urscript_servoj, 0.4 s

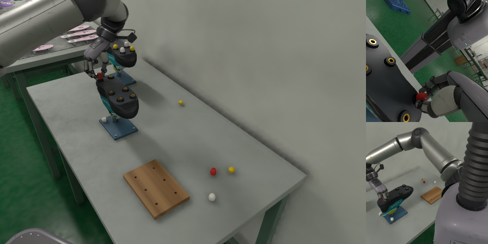R joints 121 38 40 83 149 89 49, 442 -178 186, 0 -1 -100, -89 45 -1, 9, tips 12 28 104, 20 50 104, 5 48 104, -8 36 46. Torso joints 778. Base. Camera -194 -743 619, 73 31 -61, 40 -92 2
servoj([2.1073, 0.6580, 0.6953, 1.4555, 2.6003, 1.5557, 0.8480])
rq_move(226)
set_thumb([0.012, 0.028, 0.104])
set_index([0.020, 0.050, 0.104])
set_middle([0.005, 0.048, 0.104])
set_ring([-0.008, 0.036, 0.046])
set_torso([0.778])
set_base([0.000, 0.000, 0.0000])

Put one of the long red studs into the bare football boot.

servoj([2.2903, 1.0333, 0.6241, 1.7921, 2.5321, 0.9901, 1.7618])
rq_move(255)
set_thumb([0.017, 0.045, 0.098])
set_index([0.019, 0.043, 0.102])
set_middle([0.004, 0.043, 0.102])
set_ring([-0.008, 0.035, 0.047])
set_base([0.000, 0.000, 0.0002])
